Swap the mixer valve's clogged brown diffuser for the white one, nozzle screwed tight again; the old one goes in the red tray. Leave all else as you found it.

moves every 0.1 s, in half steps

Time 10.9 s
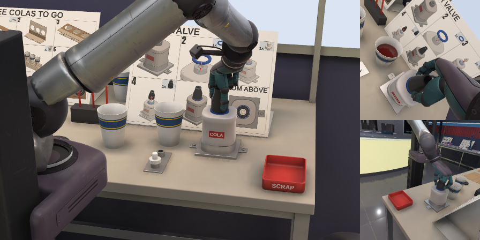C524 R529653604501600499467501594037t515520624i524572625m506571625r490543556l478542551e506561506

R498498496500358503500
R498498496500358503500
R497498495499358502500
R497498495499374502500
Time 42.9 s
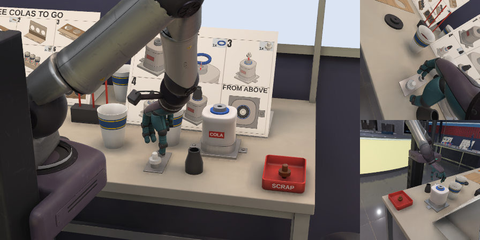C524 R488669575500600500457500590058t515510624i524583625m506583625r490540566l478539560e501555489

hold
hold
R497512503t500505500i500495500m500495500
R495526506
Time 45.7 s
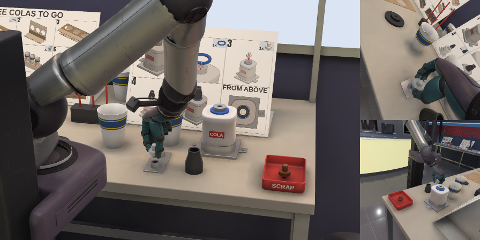C524 R487672576500600500457500590024t515526624i523565625m507565625r490541557l479540552e504559492

R512400508r499501499
R524390515
R540392527t501512497m499494498r500502499
R558404537
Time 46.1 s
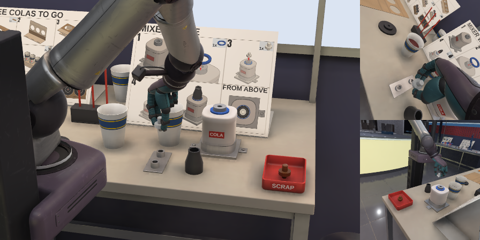C524 R492654579500600500457500590023t515527624i523565625m506565625r490542556l478541551e495549487

R577426549
R590450558m500494498
R601472564
R604488567
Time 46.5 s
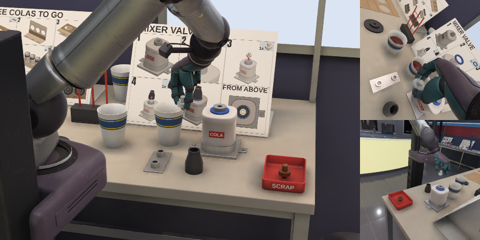C524 R507646589500600500457500590023t515527624i523565625m506565625r490543556l478541551e497550492

R602496566
R596502563
R586504557
R571508546
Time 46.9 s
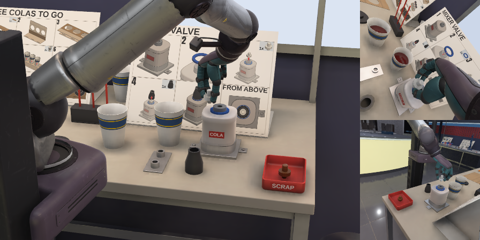C524 R523646600499600500457500590023t515527624i523565625m506565625r490543556l478541551e505559502

R552510532
R530512518
R512510508
R503508503
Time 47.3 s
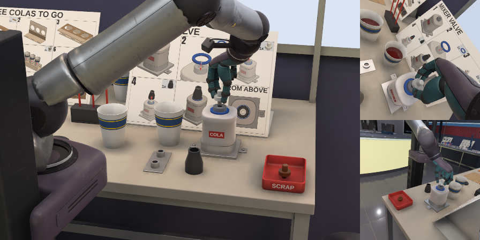C524 R529649603500600500457500590023t515527624i523565625m506565625r490543556l478541551e508564506

hold
hold
hold
hold
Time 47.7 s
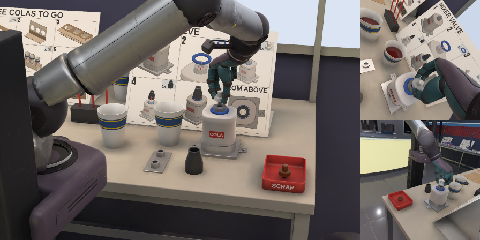C524 R529649604500600500457500590023t515527624i523565625m506565625r490543556l478541551e509564506

R497502497
R497506497
R498510496
R497512497
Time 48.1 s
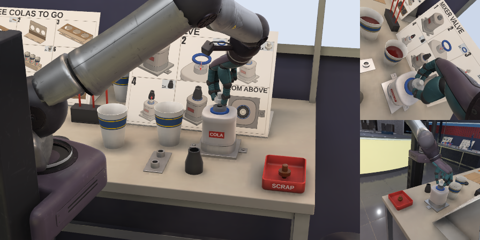C524 R529650603500600500457500590023t515527624i523565625m506565625r490543556l478541551e509564506

R497512497
R497512497
R497512497t500511497i500494498
R498512499
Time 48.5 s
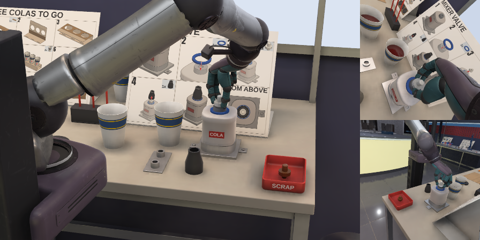C524 R529652603500600500457500590023t515527624i524565625m506565625r490543556l478541551e509565506

R498508499
hold
hold
R498498499
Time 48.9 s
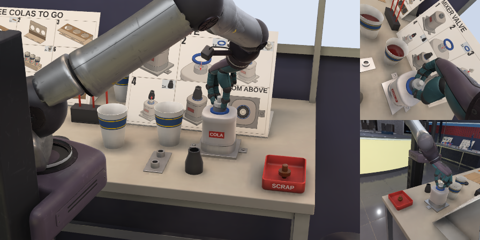C524 R528653604500600501457499590023t515526624i524564625m506564624r490543556l478541551e510566507

hold
hold
hold
hold
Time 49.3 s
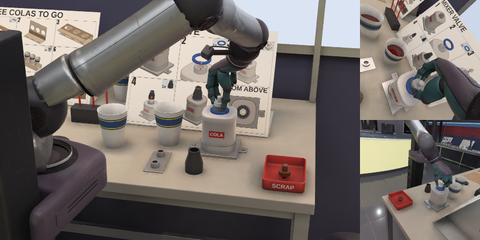C524 R529652603500600500457500590023t515526624i524564625m506564625r490543556l478541551e510566507

hold
hold
hold
hold
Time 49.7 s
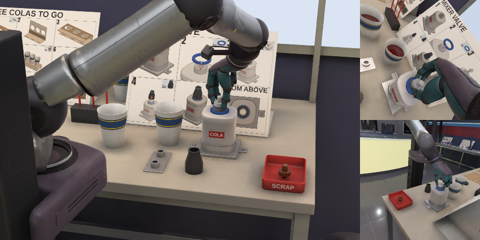C524 R529652603500600500457500590023t515526624i524564625m506564625r490543556l478541551e509566507

R497502497t500506499i499498500m500497500
R498504496t501500500i500499500m500499500
R498506496t500498500i500502500m500502500
R498504496t500496500i500504500m500505500
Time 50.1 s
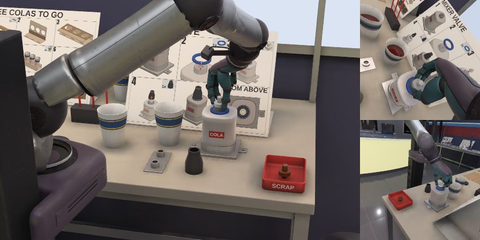C524 R529653603500600501457499590026t515524624i524566625m506565624r490543556l478541551e510566507

R498498496t500490500i500511500m500513501r500499502l500499501
R497486497t500479500i500522500m500527501r500497503l501497503
R498468499t500482500i500520500m500528500r500498506l500498505
R495448493t500489500m500513500r500499504l500499503
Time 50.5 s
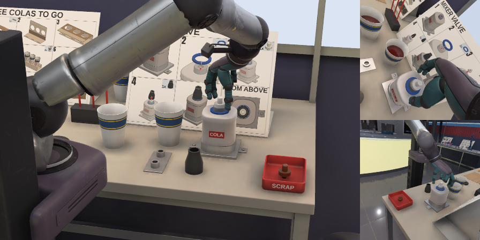C524 R529650603500600500457500590071t515505625i524588625m506592625r490540561l478539555e509565506

R481442470t500497500m500501500l500500502
R464446441r500500502l501500502
R449462413
R439482396r500500502l500500502
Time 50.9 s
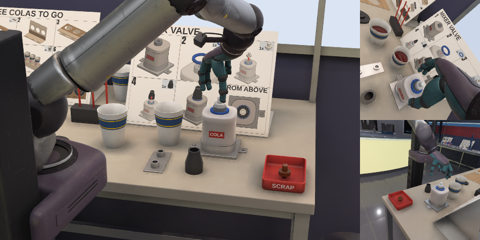C524 R523642593500600500457500590072t515503625i524590625m506591625r490540563l479539557e503557499

R436512394r500500502l500500502
R438542398r500500502
R451574417r500500502
R462596437l500500501
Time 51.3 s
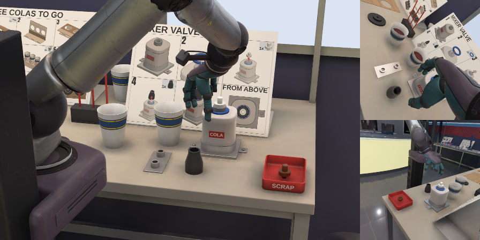C524 R514650577500600500457500590072t515503625i524590625m506591625r490540566l479539559e498552486

R476602460
R484594478
R492576491
R495556496
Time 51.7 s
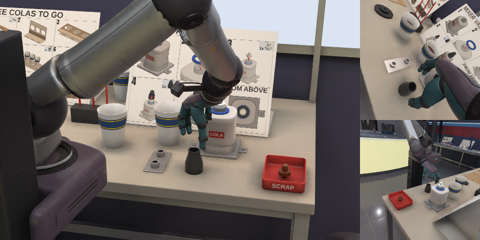C524 R511665574500600500457500590072t515503625i524590625m506591625r490540566l478539560e503559484

R497532497
hold
hold
hold
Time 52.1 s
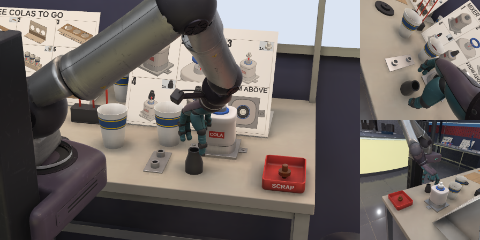C524 R511668573500600500457500590072t515503625i524590625m506591625r490540566l478539560e505561485

hold
hold
R500498500
hold
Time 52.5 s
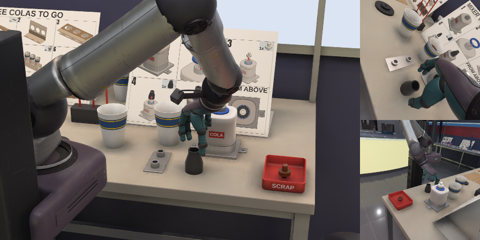C524 R511668574500600500457500590072t515503625i524590625m506591625r490540566l478539560e505561485

R500498500
hold
hold
R500518497t500504499i500494500m500495500
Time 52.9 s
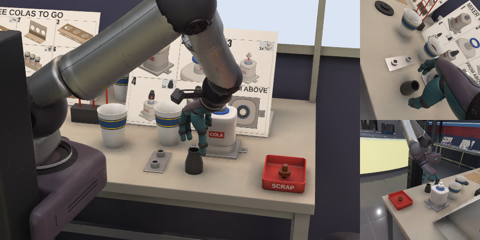C524 R512668574500600500457500590072t515503625i524590625m506590625r490540566l478539560e505561485

R500538497
R498560496t500504500i500494500m500495500
R498568496t500506500i500494500m500495500
R498560499t500506500i500494500m500495500
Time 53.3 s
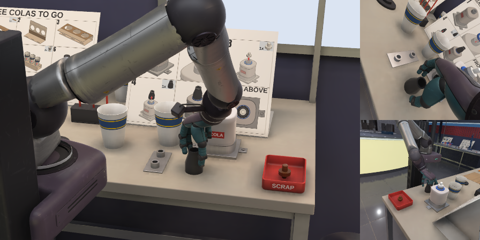C524 R512677573500600500457500590057t515510624i524581625m506583625r490540566l478539560e509566486

R498544499t500505500i500495500m500495500
R497524500t500505500i500495500m500495500
Rt500504500i500495500m500495500
Rt500504500i500495500m500495500
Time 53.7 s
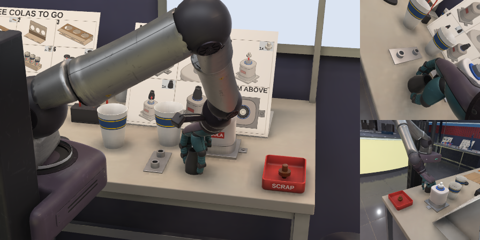C524 R512682573500600500457500590045t515516624i524575625m506577625r490540566l478539560e512570487

Rt500504500i500496500m500495500
Rt500504500i500496500m500495500
Rt500499500i500501500m500495500
Rt499500500i499500500m501500500
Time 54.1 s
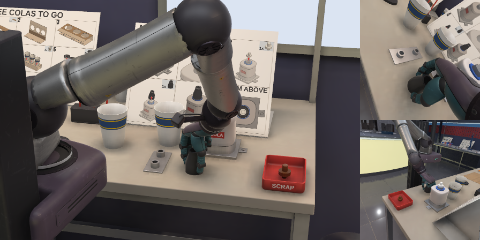C524 R512682573500600500457500590042t515516624i524573625m506572625r490540566l478539560e512570487

Rt500509499i499496499m500498499r500500499l501500499
Rt501519497i499492499m500494498r500500497l501500497
Rt502523495i499489498m500490497
Rt502517496i499490498m500492497r500500497l501500497
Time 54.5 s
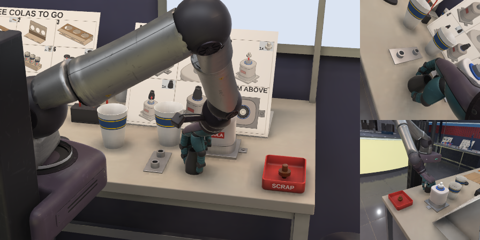C524 R512682573500600500457500590038t515520624i524573625m506572625r491540563l479539557e512570487

Rt502518497i499489498m500490498r500500497l501500497
R498492499
R498478499r499500497l500500498
R498458499500498500500
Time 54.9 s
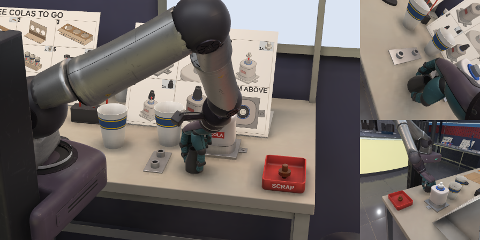C524 R512680573500600500457500590038t515519624i524572625m506571626r490540560l479539554e511570487

R498436499500490500500t502519496m500492497r500501497l500501498
R499412502500476500500
R502390504500456500500
R505374510500442500500t502520496r499501499l500501499
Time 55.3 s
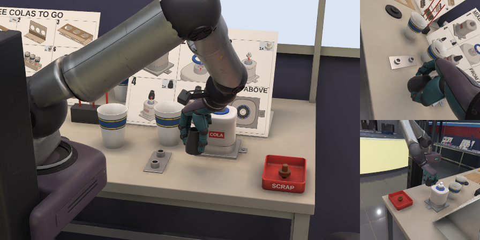C524 R512665574500600500443500582038t515519624i524572625m506571625r491541558l479540552e507564485

R510368516500434500500t502522495i498489498m499490497r499501499
R516374533500432500500
R527384551500430500500r500501499l500501499
R540410575499430502500
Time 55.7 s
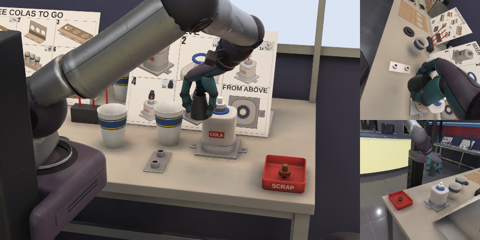C524 R515645580500600501416500554038t516519624i524572626m505571625r490542556l478541551e507562490

R552442596499430502500
R558476607497432500500
R560500608498436499500
R548520590498444499500
